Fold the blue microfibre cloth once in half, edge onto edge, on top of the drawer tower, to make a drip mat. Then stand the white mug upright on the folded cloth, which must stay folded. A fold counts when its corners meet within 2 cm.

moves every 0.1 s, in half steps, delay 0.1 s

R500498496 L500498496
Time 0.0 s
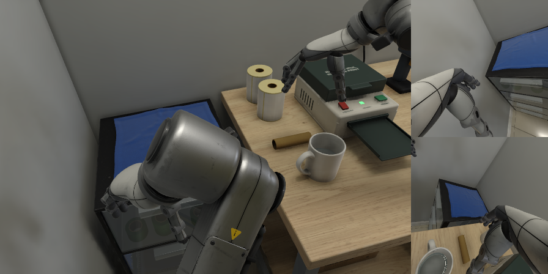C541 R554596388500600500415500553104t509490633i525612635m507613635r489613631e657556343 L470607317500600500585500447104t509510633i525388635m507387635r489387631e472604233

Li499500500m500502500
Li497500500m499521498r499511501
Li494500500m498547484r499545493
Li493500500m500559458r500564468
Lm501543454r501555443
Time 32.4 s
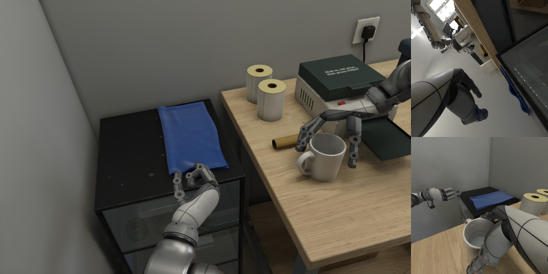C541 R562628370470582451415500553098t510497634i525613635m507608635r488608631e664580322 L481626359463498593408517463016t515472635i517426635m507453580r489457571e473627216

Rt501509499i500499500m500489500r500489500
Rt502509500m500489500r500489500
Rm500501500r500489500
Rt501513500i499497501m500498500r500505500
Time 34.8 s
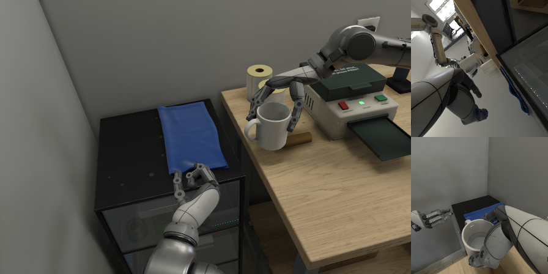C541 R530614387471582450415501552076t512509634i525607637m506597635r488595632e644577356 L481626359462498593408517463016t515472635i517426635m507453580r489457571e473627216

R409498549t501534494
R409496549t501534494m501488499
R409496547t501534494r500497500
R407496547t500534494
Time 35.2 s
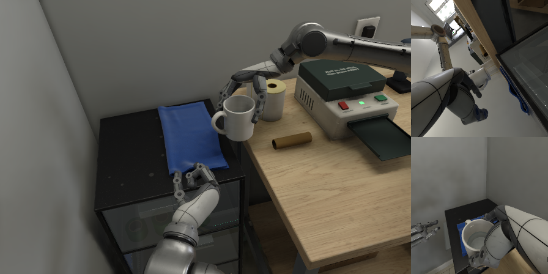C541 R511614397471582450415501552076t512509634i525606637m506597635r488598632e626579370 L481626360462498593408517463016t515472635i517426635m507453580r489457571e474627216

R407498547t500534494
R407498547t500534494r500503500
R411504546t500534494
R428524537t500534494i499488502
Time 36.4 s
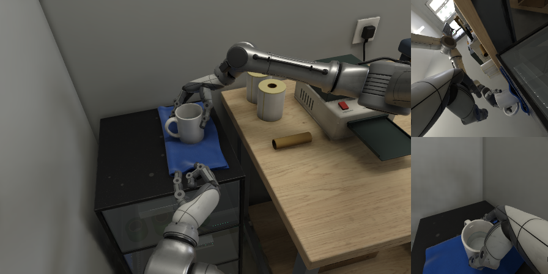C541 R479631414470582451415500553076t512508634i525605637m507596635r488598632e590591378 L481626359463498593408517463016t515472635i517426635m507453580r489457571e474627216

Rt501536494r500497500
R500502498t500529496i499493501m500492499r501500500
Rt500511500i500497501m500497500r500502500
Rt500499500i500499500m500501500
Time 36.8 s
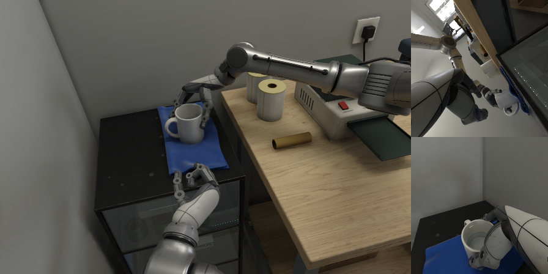C541 R479631414470582451415500553076t512508634i526605637m507596635r488595632e590591378 L481626359463498593408517463016t515472635i517426635m507453580r489457571e473627216

Ri500499500r499502500
Rm500501500r500502500
Rt500501500i500501500m500502500r500502500
Rt500500499m500503500r500504500
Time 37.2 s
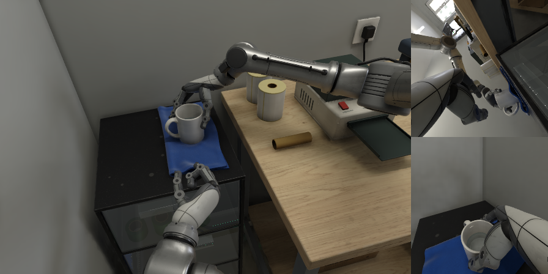C541 R479631415470582452415500553080t511504634i526604637m507597635r488598632e590591378 L481626359463498593408517463016t515472635i517426635m507453580r489457571e473627216

Rt499496500i499503499m500507500r500507500
Rt498490500i499505499m500509500r500509500
Rt498487500i499507498m499509500r500509500
Rt499492500i499508498
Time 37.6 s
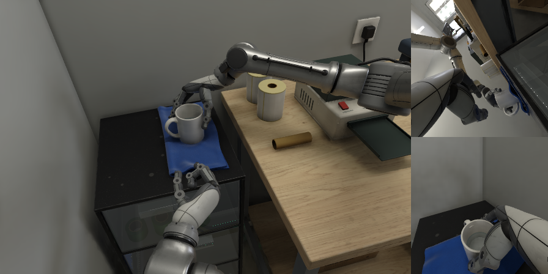C541 R479631415470582452415500553089t510500634i525607637m507603636r488604632e590591378 L481626359463498593408517463016t515472635i517426635m507453580r489457571e474627216

Rt500498500i499506498
R502494496
R504478500
R506454505i500499501
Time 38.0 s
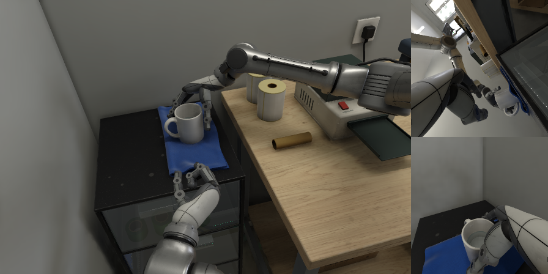C541 R479631414470582451415500553103t509493634i524615634m506609636r488610632e591591378 L481626359463498593408517463016t515472635i517426635m507453580r489457571e474627216

R511428507i500497501
R520412506
R543416488
R569430469
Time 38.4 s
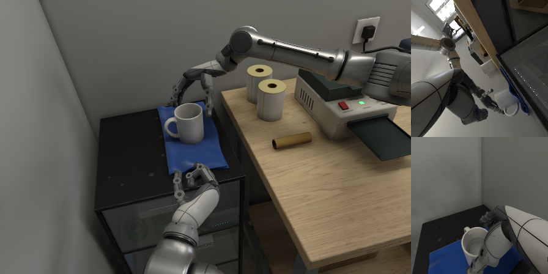C541 R482616416470582452415500553102t509493634i524613635m506609635r488610632e597583381 L481626359463498593408517463016t515472635i517426635m507453580r489457571e473627216

R583442456
R579450455
R564462462
R547474470
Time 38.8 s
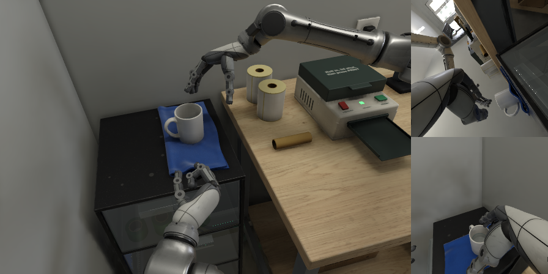C541 R497606409469582452416499554102t509493634i524612635m506609635r488610632e611577379 L481626359463498593408516464016t515472635i517426635m507453580r489457571e473627216

R526484482
hold
hold
hold
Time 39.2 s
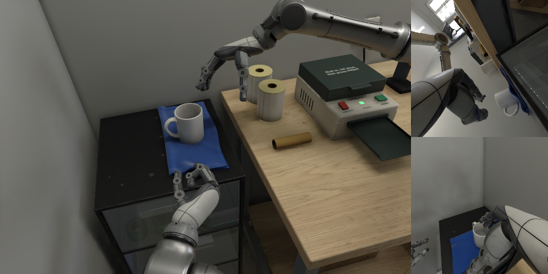C541 R503603406470582452415500553102t509493634i524612635m506609635r488610632e618574377 L481626359463498593408517463016t515472635i517426635m507453580r489457571e473627216

R500498496
hold
hold
Ri501499500
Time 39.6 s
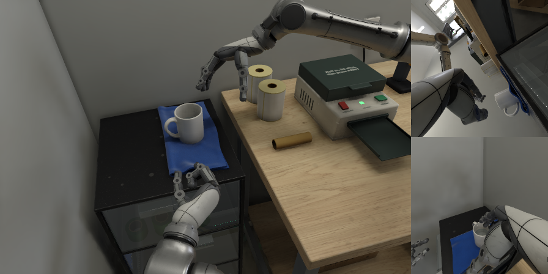C541 R503603406470582451415500553102t509493634i524612635m506609635r488610632e618574377 L481626359463498593408517463016t515472635i517426635m507453580r489457571e473627216

Ri501498501
Ri500498501
Ri500498501
hold
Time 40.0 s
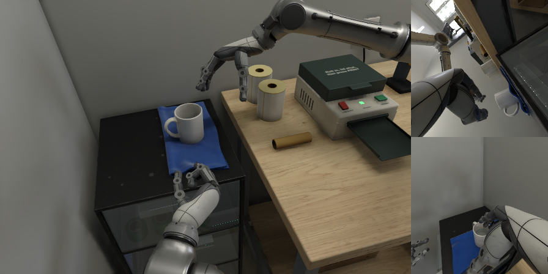C541 R503603406470582451415500553101t509493634i525611635m506609635r488610632e618574377 L481626359463498593408517463016t515472635i517426635m507453580r489457571e473627216

hold
hold
hold
hold
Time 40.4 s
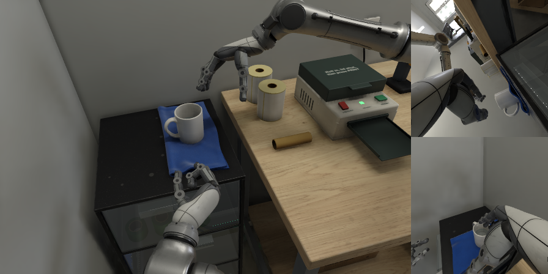C541 R503603406470582451415500553100t509493634i525610636m506609635r488610632e618574377 L481626359463498593408517463016t515472635i517426635m507453580r489457571e473627216

hold
hold
hold
hold
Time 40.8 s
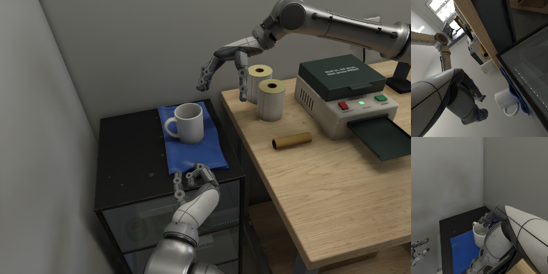C541 R503603406470582451415500553100t509493634i525610636m506609635r488610632e618574377 L481626359463498593408517463016t515472635i517426635m507453580r489457571e473627216

done
